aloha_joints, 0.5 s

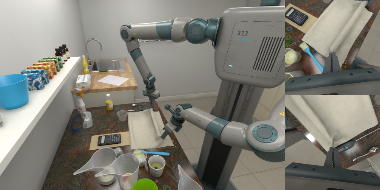R joints 8 92 -106 118 7 -25 87, -33 -539 860, -20 4 -98, -7 -100 -3, 3. L joints 50 -16 -115 90 42 -58 26, 223 -314 862, -6 -40 -91, -99 11 2, 3. Torso joints 932. Camera 862 -38 1508, -73 -50 -46, -56 83 0
[0.870, -0.274, -2.014, 1.573, 0.726, -1.004, 0.448, 0.02, 0.134, 1.597, -1.857, 2.065, 0.119, -0.433, 1.521, 0.02, 0.932]

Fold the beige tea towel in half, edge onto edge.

[0.804, -0.222, -2.065, 1.609, 0.618, -1.002, 0.494, 0.04, 0.081, 1.486, -1.888, 2.032, -0.062, -0.508, 1.715, 0.00, 0.932]
